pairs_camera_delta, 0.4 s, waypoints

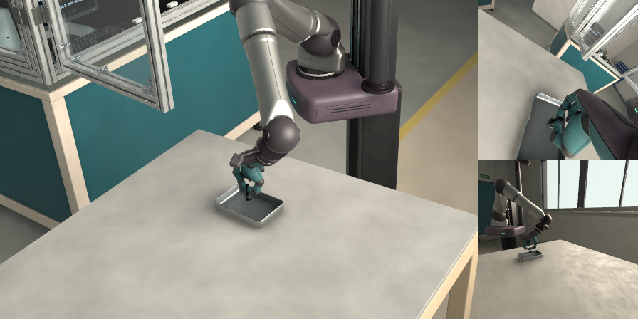R 22 75 1581, 5 83 56, -58 -44 69, 0, tips 18 35 106, 19 55 108, 6 44 66, -10 42 59, -21 41 53. Camera 954, -8 -85 -53

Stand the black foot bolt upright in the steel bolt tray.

position x=+0 y=+18 z=+11 grip=+1 thumb thumb_x=+0 thumb_y=+3 thumb_z=-1 index index_x=+0 index_y=-2 index_z=-1 middle middle_x=+0 middle_y=+0 middle_z=+0 ring ring_x=+0 ring_y=-1 ring_z=+1 little little_x=+0 little_y=+0 little_z=+0
